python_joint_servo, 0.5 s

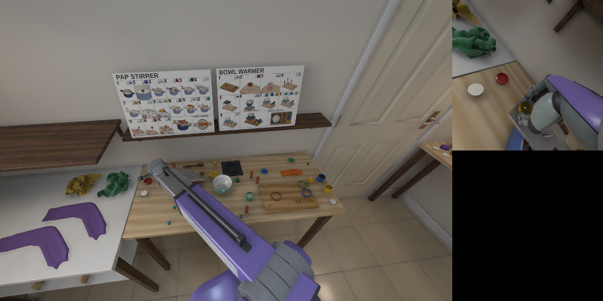R joints -19 81 131 -16 -47 27, 732 209 107, -1 0 -100, 100 -1 -1, 19, tips 15 30 122, 24 63 123, 6 64 123, -9 29 70, -17 30 60. Torso joints 708. Base. Camera 31 136 892, 66 -31 -69, -43 -90 0
arm.servo_j([-0.328, 1.409, 0.131, -0.276, -0.815, 0.466])
arm.gripper.move(0.019)
arm.move_thumb(0.015, 0.030, 0.122)
arm.move_index(0.024, 0.063, 0.123)
arm.move_middle(0.006, 0.064, 0.123)
arm.move_ring(-0.009, 0.029, 0.070)
arm.move_little(-0.017, 0.030, 0.060)
torso.move(0.708)
base.move(0.000, 0.000, 0.000)

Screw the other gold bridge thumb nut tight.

arm.servo_j([-0.420, 1.417, 0.166, -0.611, -1.140, 1.229])
arm.gripper.move(0.004)
arm.move_thumb(0.018, 0.061, 0.108)
arm.move_index(0.022, 0.050, 0.118)
arm.move_middle(0.006, 0.048, 0.116)
arm.move_ring(-0.008, 0.028, 0.064)
arm.move_little(-0.016, 0.031, 0.058)
